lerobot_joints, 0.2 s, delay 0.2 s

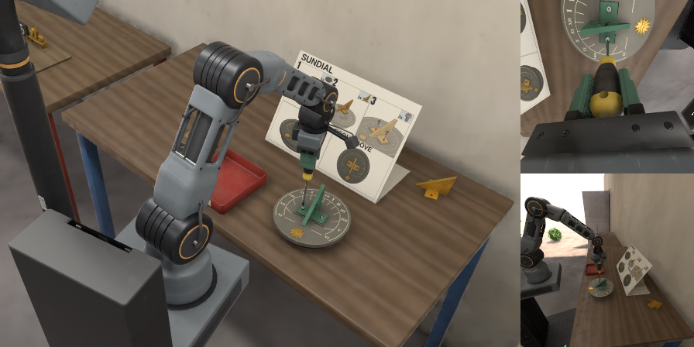R joints 14 22 107 0 51 66, 483 -106 1065, 0 0 -100, -99 -16 0, 31. Torso joints 595. Base. Camera -531 -476 1982, 66 33 -67, 47 -88 3
{"j1.pos": 14.1, "j2.pos": 22.1, "j3.pos": 106.6, "j4.pos": 0.0, "j5.pos": 51.4, "j6.pos": 66.4, "grip.pos": 33, "t1.pos": 595.2, "forward.pos": 0.0, "left.pos": 0.0, "turn_left.pos": 0.0}

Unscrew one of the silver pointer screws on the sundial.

{"j1.pos": 14.3, "j2.pos": 22.0, "j3.pos": 107.5, "j4.pos": 0.2, "j5.pos": 50.7, "j6.pos": 109.6, "grip.pos": 1, "t1.pos": 595.2, "forward.pos": 0.0, "left.pos": 0.0, "turn_left.pos": 0.0}
